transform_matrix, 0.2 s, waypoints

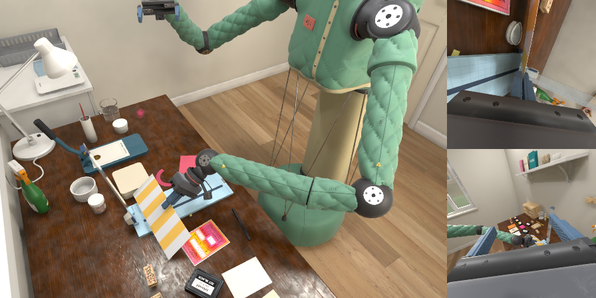R 688 -207 553, 39 92 -7, 92 -39 0, 110. L 880 152 74, 81 0 -59, 59 0 81, 2. Camera 1050 820 944, -38 -63 -68, -86 51 0
right matrix: 0.024 0.921 0.390 0.688 0.067 -0.391 0.918 -0.207 0.997 0.004 -0.071 0.553; gripper: 0.110
left matrix: -0.002 0.591 0.807 0.880 1.000 0.002 0.001 0.152 -0.001 0.807 -0.591 0.074; gripper: 0.002

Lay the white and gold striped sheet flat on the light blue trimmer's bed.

right matrix: 0.023 0.921 0.390 0.688 0.068 -0.391 0.918 -0.207 0.997 0.005 -0.072 0.553
left matrix: -0.001 0.592 0.806 0.880 1.000 0.002 0.000 0.152 -0.002 0.806 -0.592 0.074; gripper: 0.030
